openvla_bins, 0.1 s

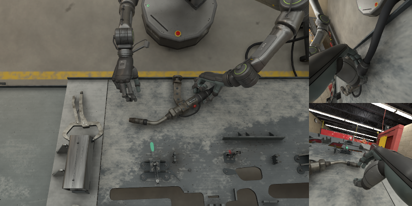R -84 -41 1069, 28 77 57, -31 64 -71, 47, tips 18 23 148, 28 88 149, 7 88 149, -12 48 79, -26 47 70. L 215 -35 1120, -41 70 59, 47 71 -52, 50, tips 18 -22 148, 27 -88 149, 8 -90 149, -12 -48 79, -25 -46 71. Camera 2027, 0 -13 -99

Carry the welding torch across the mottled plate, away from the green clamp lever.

128 128 128 128 128 128 106 128 128 128 128 128 128 128 128 128 128 128 128 128 128 128 128 128 128 128 128 128 111 128 126 128 127 130 127 128 128 128 128 128 128 128 128 128
